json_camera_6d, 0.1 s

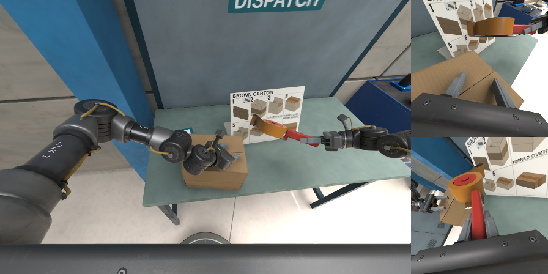R 424 13 660, -83 3 55, 54 -18 82, 22. L 107 59 631, 63 -6 78, 65 60 -48, 59. Base. Head 0 52. Camera 1588, 0 -62 -78
{"right": {"position": [0.424, 0.013, 0.660], "rotation": [-0.127, -0.983, -0.133, 0.540, -0.181, 0.822], "gripper": 0.022}, "left": {"position": [0.107, 0.059, 0.631], "rotation": [0.436, -0.800, -0.413, 0.646, 0.597, -0.476], "gripper": 0.059}, "base": [0.000, 0.000, 0.000], "head": [0.000, 0.899]}

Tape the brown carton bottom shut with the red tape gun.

{"right": {"position": [0.401, -0.029, 0.631], "rotation": [-0.148, -0.989, 0.013, 0.481, -0.060, 0.875], "gripper": 0.000}, "left": {"position": [0.107, 0.063, 0.637], "rotation": [0.449, -0.799, -0.399, 0.643, 0.600, -0.477], "gripper": 0.059}, "base": [0.000, 0.000, 0.000], "head": [0.000, 0.899]}
